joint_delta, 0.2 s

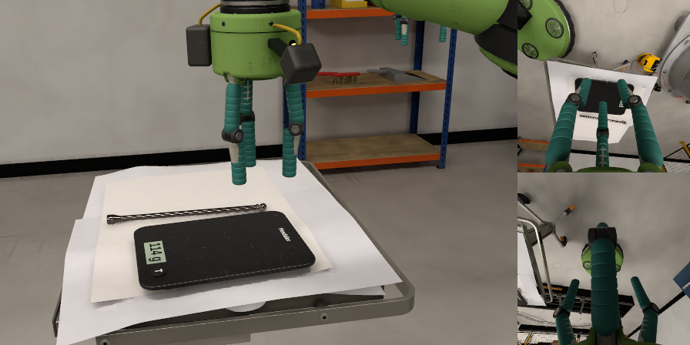R joints 105 54 -97 84 -82 96 -150, 515 -329 996, 0 0 -100, 0 -100 0, 102. L joints 38 86 -25 107 91 -104 15, 374 450 970, 0 0 -100, 8 100 0, 46. Torso joints 683. Camera 61 883 1150, 55 -76 -33, -81 -58 -2

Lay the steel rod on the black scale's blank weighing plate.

R503501501499501504499500 L682402286451437515507500 T496
